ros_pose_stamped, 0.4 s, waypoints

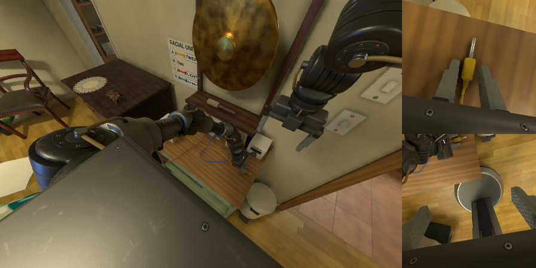R 457 9 467, 0 0 -100, 0 -100 0, 110. L 542 48 22, 0 -50 -87, -100 0 0, 27. Base. Camera 110 47 797, 49 38 -78, 61 -79 0
right_pose: {position: {x: 0.4569, y: 0.0092, z: 0.4666}, orientation: {x: 1.000, y: 0.000, z: 0.000, w: 0.000}}
right_gripper: {position: 0.1100}
left_pose: {position: {x: 0.5424, y: 0.0482, z: 0.0225}, orientation: {x: 0.683, y: -0.683, z: 0.182, w: 0.185}}
left_gripper: {position: 0.0269}
base: {forward: 0.0000, left: 0.0000, turn_left: 0.000}

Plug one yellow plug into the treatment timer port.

right_pose: {position: {x: 0.4570, y: 0.0091, z: 0.4665}, orientation: {x: 1.000, y: 0.000, z: 0.000, w: 0.000}}
left_pose: {position: {x: 0.5424, y: 0.0474, z: 0.0187}, orientation: {x: 0.684, y: -0.682, z: 0.183, w: 0.183}}
left_gripper: {position: 0.0209}
